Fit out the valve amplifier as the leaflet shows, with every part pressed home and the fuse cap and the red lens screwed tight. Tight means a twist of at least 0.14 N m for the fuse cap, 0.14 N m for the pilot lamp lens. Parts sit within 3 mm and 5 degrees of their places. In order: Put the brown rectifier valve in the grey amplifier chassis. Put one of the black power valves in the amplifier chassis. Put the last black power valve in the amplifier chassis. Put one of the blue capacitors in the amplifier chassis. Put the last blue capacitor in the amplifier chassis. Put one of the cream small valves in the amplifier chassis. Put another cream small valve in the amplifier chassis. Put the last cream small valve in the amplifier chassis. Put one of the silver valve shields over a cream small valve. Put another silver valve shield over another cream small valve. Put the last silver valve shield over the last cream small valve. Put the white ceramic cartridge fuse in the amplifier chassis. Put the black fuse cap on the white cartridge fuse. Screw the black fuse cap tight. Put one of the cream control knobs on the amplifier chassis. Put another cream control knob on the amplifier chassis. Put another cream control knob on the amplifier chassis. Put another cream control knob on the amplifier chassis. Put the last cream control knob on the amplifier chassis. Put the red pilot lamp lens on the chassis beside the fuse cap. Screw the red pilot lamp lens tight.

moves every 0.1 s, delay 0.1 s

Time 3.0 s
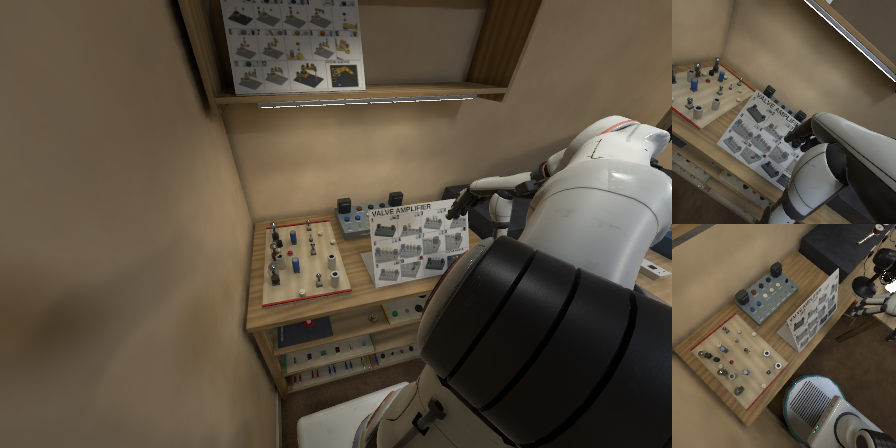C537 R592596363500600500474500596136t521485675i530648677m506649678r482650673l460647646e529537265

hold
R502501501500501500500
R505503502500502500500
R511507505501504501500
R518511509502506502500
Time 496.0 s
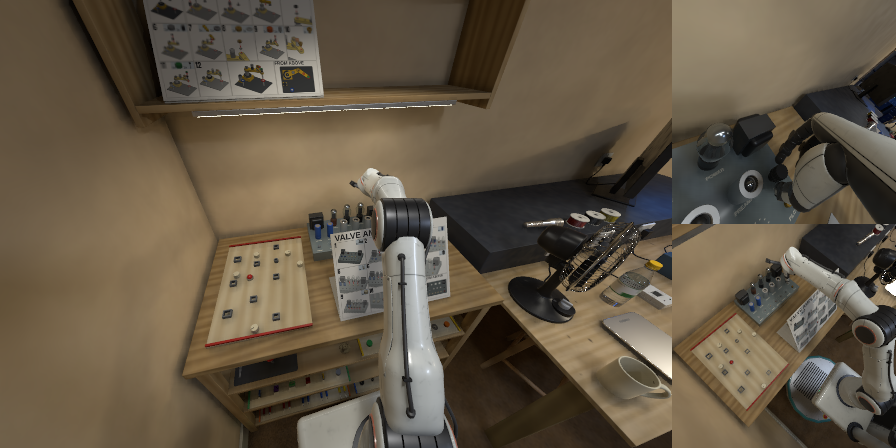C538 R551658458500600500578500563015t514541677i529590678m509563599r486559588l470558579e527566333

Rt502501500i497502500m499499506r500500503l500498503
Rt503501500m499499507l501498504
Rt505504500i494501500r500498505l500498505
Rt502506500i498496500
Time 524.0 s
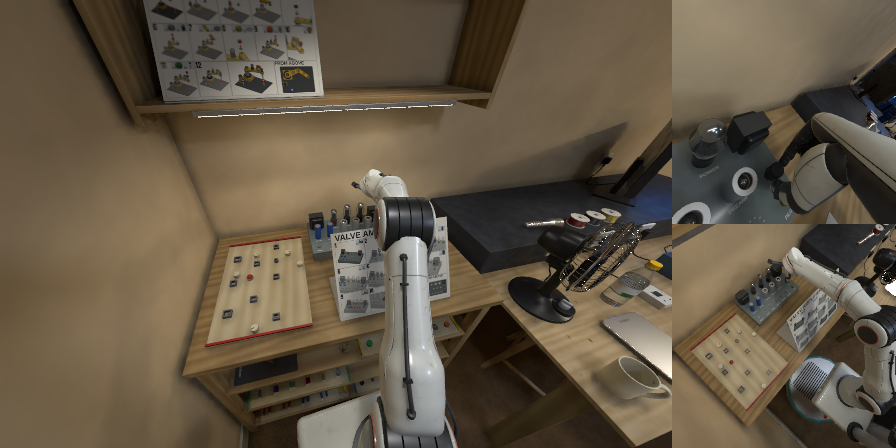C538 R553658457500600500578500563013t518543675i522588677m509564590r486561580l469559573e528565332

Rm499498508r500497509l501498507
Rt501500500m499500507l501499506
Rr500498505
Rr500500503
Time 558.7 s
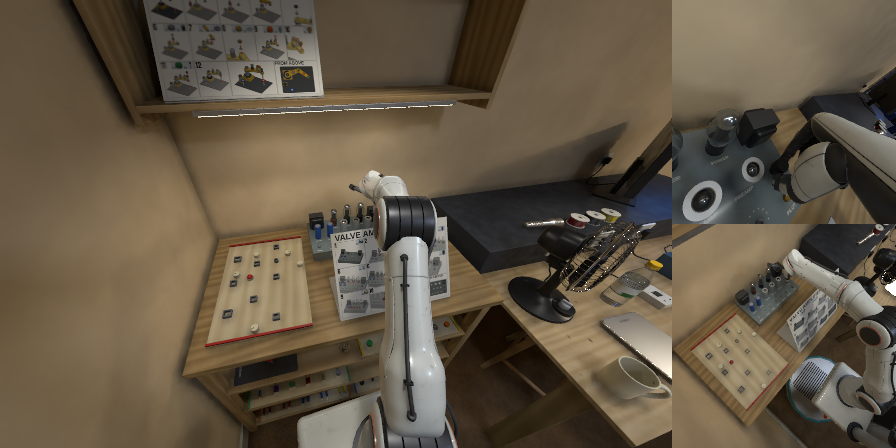C538 R550659456501600498572501570005t521553676i521596678m509561604r486557593l470555584e528563331

Rt501510497m500500495r500500496l501501496
Rm500500495r500500496l501501496
Rm500500496r500500496
Rm500500496r500501496l500501497
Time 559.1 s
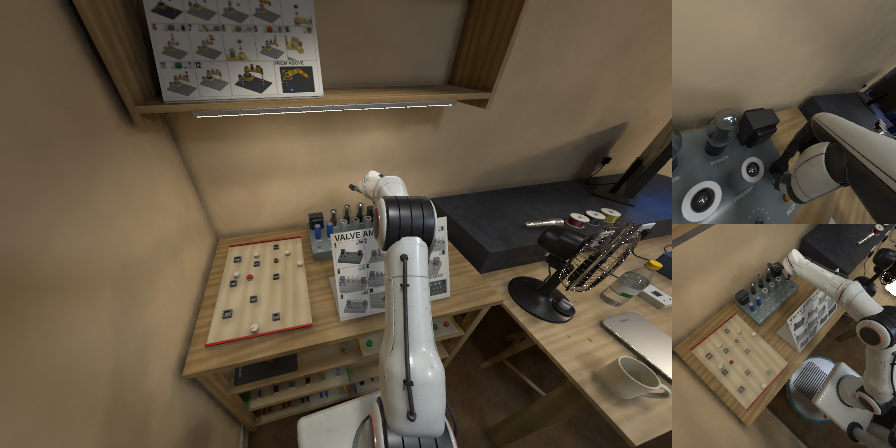C538 R550659456501600498572501570004t522554676i521596678m509562598r486557587l470557578e528563331

R500498499m500500496r500501496l500500497
hold
Rm500500496r500501496l500501497
hold
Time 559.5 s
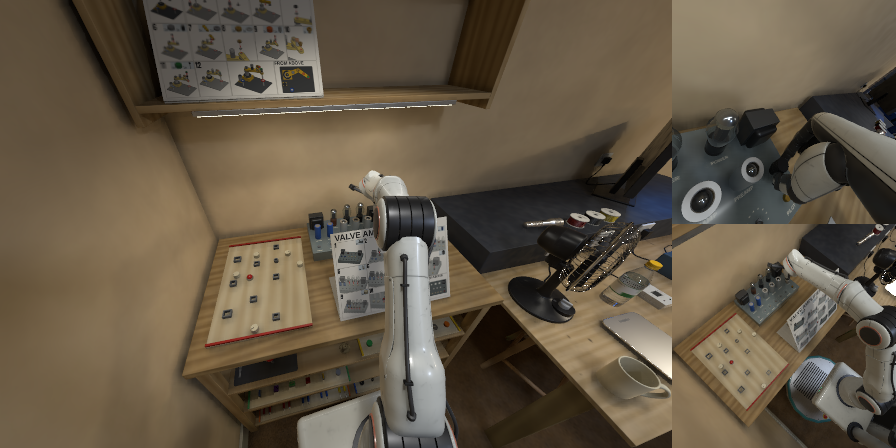C538 R550659456501600498572501570004t521554676i521595678m509562593r486558583l470557575e528563331

Rm500501497r499502498l500501498
hold
Rm500502498r499502499l500501499
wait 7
R500499499500502500500
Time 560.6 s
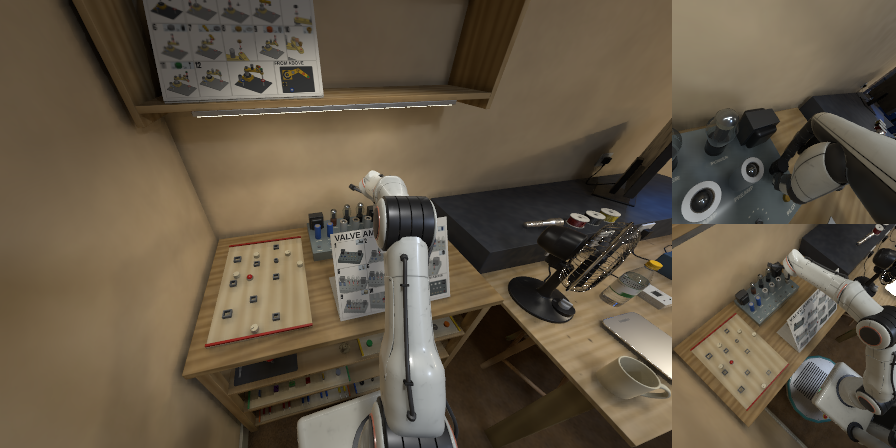C538 R550659456501600498572501570005t521554676i521595678m509564589r485560580l469560572e528563331

R500499499500508500500
R500499499500514500500
R500499498500517500500
R500499498500517500500
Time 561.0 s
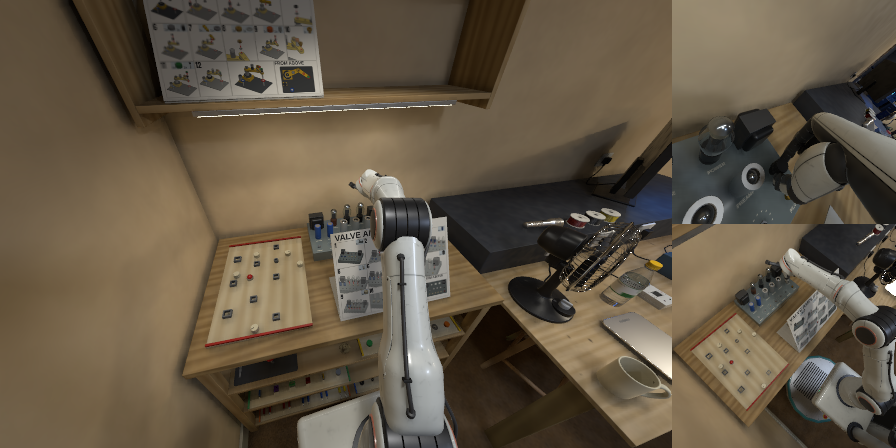C538 R551659456500600498581501558005t520553676i522594678m509564589r485560580l469560572e527565333

R500499499500516499500
R500499499499515499500
R500499499499515500500
R500499499499510500500t504511497i501491498r500501499
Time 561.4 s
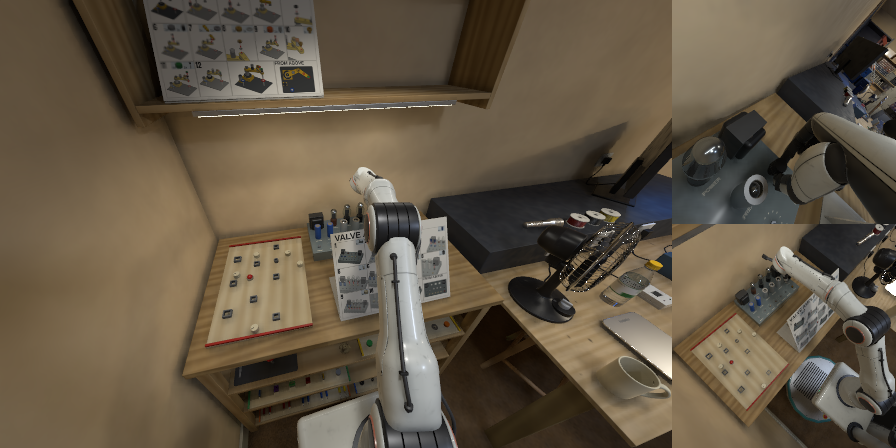C538 R551659456500600499593501537004t520553676i522592678m509564589r485560580l469560572e525571337

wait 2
R500499499500500500500t504509497i501493498
Rt501504499i500497499
Rt500499500i500501500
Ri500501500
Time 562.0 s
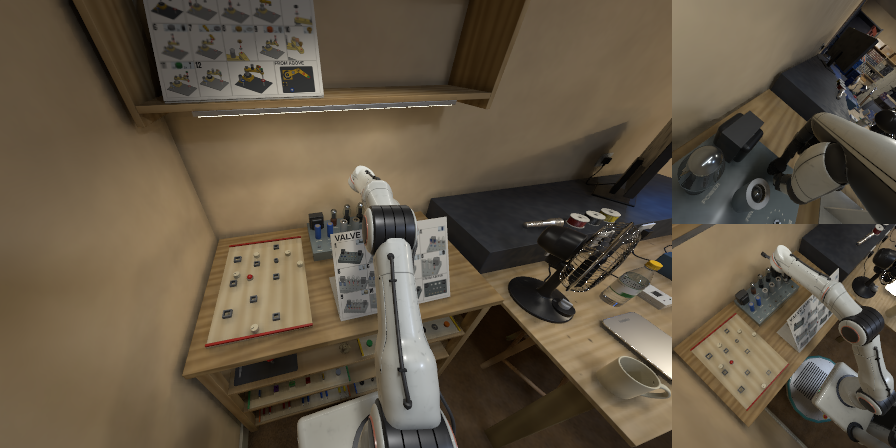C538 R551659456500600498595501532004t520553676i521593678m509564589r486561580l469560572e524574340

Rt500498500i500502500
Rt500498500i500502500
Rt500496500i500504500
Ri500502500
Rt501491500i500500501m500498507r500498506l501498505
Rt502492500i500498500m500497510r500498505l500498504
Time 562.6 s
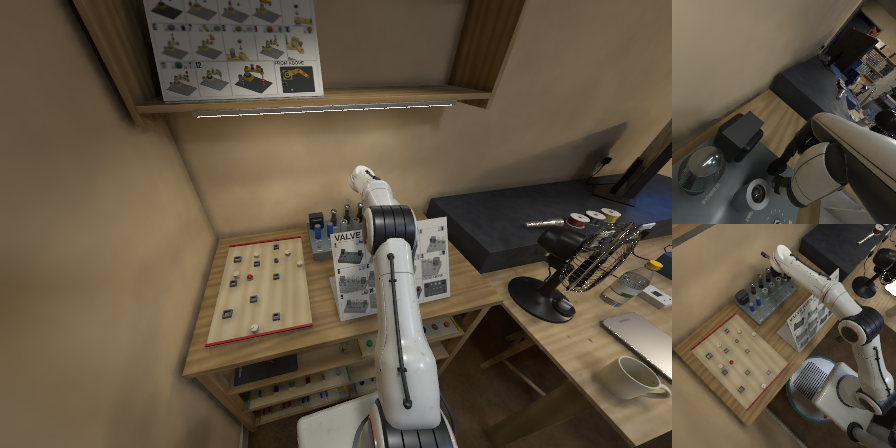C538 R551659456500600498595501531011t519548676i521597678m509564589r486561580l469560572e524574340

Ri500497500m499499512r500497510l501497508
Ri500497500m499500509l500499505
Rt501499500m500501506r500499507l500500504
Rr500500503l500500502
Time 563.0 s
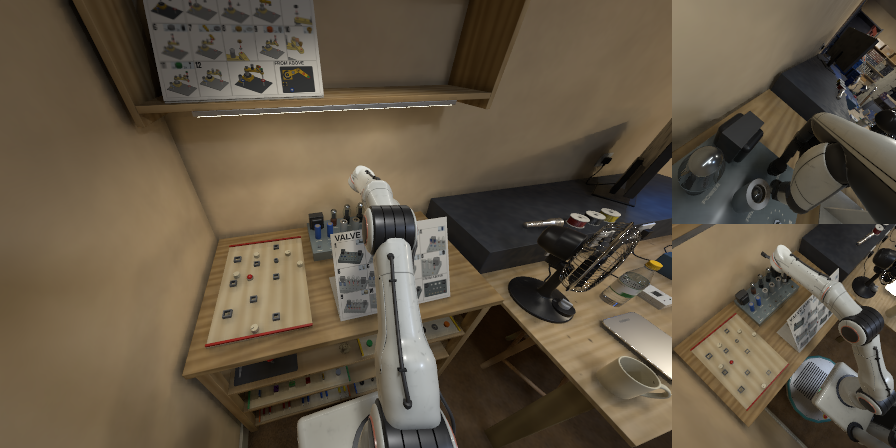C538 R551659456500600498595501531016t521541676i522595678m509561601r486557589l469556580e524574340

Rm500500502r500500503l501500502
Rl501500502
Rl501500502
Rl500499501
Rl500499501
hold
Rt500497501i500501500
R501498501500498500500
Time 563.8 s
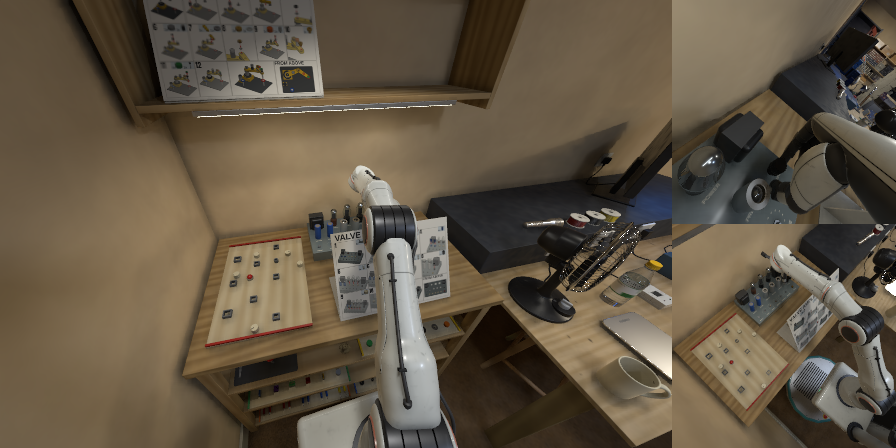C538 R551659456500600498595501531016t522540676i522594678m509561605r486557594l469556584e524574340

R502497502501494500500
R502497503501492500500
R502497503501492499500
R501498503501492500500
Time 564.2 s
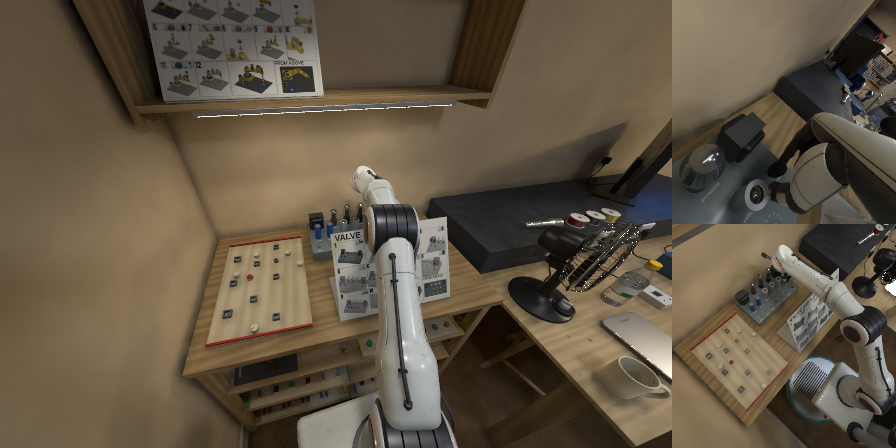C538 R551659457500600498592501538019t522538677i522595678m509561605r486557594l469555584e525572339

R501498502501492500500
R501497501501490500500
R500498500501489500500
R500498499501489500500
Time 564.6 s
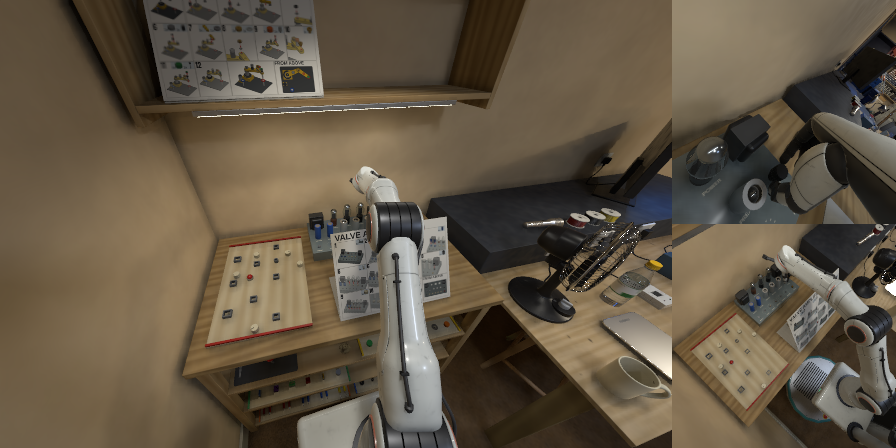C538 R552658458501600499586500550019t522538677i522595678m509561605r486557594l469555584e526570337

R500498499501489500500
R501498499501488500500
R500499499500488501500
R500498499500489501500
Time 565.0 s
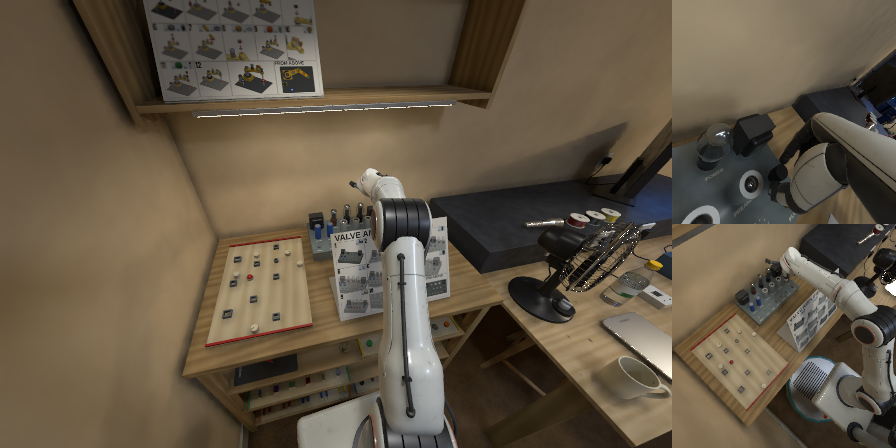C538 R552658458501600500576499565019t522538677i522595678m509561605r486557594l469555584e527566333

R501498499501489500500
R501498499501492500500
hold
hold
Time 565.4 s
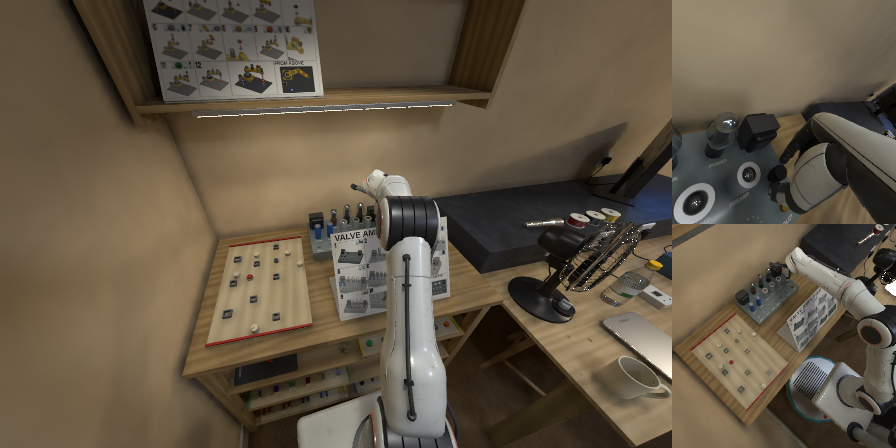C538 R552658458501600500565499576019t522538677i522595678m509561605r486557594l469555584e529563331

hold
hold
R499499498t500506500i500494500
R498499498t500507500
R498499499t500507499i500493499
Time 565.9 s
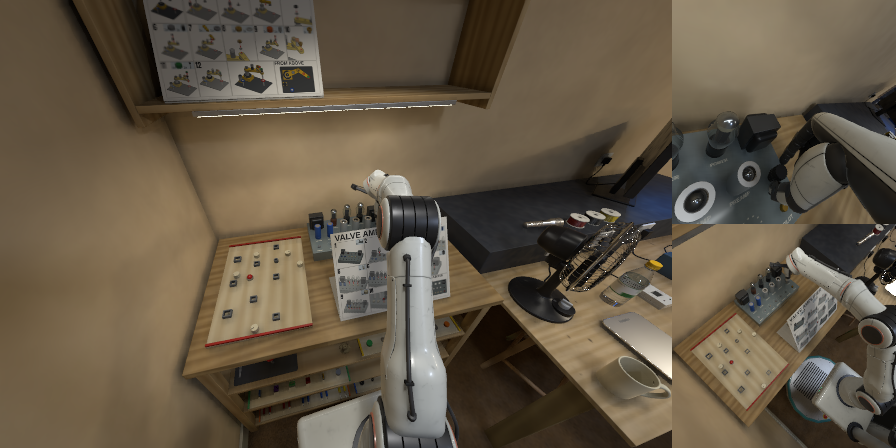C538 R552658458501600500565499576018t522539677i522594679m509561605r486557594l469555584e529563331

Rt499506499i500493499
Rt500501499i500498499
Rt501512497i501488497m500500499r500500498l501500499
Rt503524492i504477492m500500496r500500496l501501496
Rt504533488i506469488m500500495r500500496
Rm500500495r500500496l501501496
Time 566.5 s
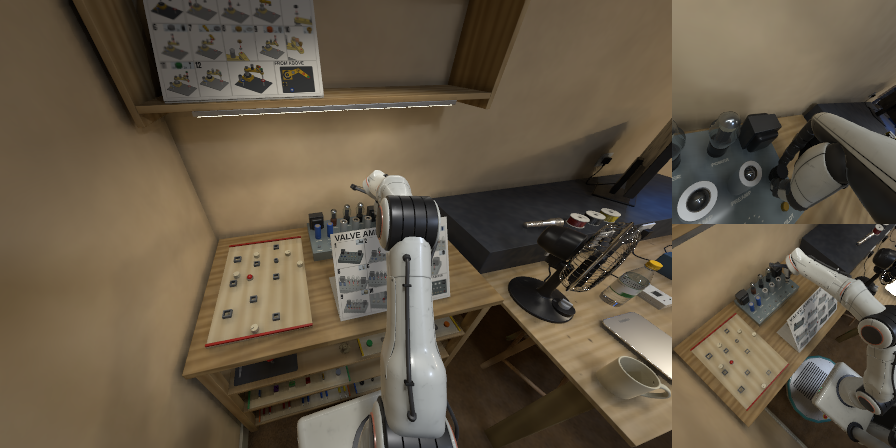C538 R551658458501600500565499576009t521544676i522587678m509561603r486557592l470556583e529563331

Ri504470488m500500495r500500496l501501497
Rm500500496r500501496l501501497
R499498500500501500500m500500496r500501496l500501497
R500498499500502500500m500500496r500501496l500501497
